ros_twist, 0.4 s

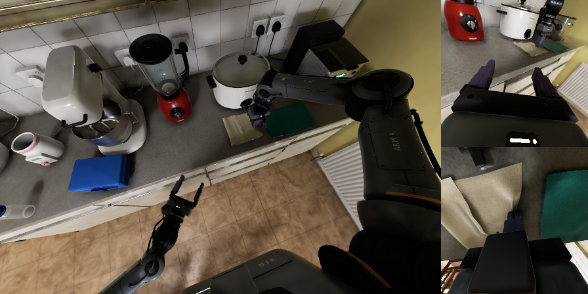R 553 -336 13, 0 0 -100, -5 -100 0, 2. L 348 60 82, 76 -64 -14, -64 -76 0, 80. Base. Camera 214 -19 706, 36 -13 -92, -33 -94 0

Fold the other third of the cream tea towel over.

right_twist: {linear: {x: 0.001, y: 0.004, z: 0.000}, angular: {x: 0.00, y: 0.00, z: 0.00}}
right_gripper: {position: 0.001}
left_twist: {linear: {x: 0.000, y: 0.000, z: 0.000}, angular: {x: 0.00, y: 0.00, z: 0.00}}
left_gripper: {position: 0.080}
cmd_vel: {linear: {x: 0.000, y: 0.000}, angular: {z: 0.000}}
